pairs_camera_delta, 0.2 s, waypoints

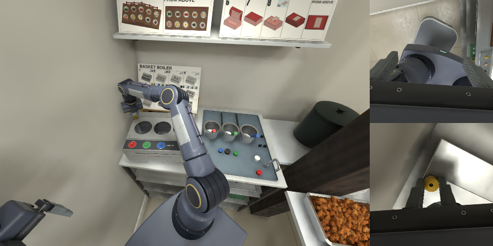R -318 -41 846, -10 64 76, 88 -30 37, 24. L -311 258 283, 0 67 75, 40 -69 61, 110. Base. Head -47 48. Camera 765, 0 -67 -75

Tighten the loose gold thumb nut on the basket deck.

R: position x=-1 y=+0 z=+0 rotation rx=-3.6 ry=+18.2 rz=+22.3 grip=+14 | L: position x=+0 y=+0 z=+0 | base forward=+0 left=+0 turn_left=+0.0
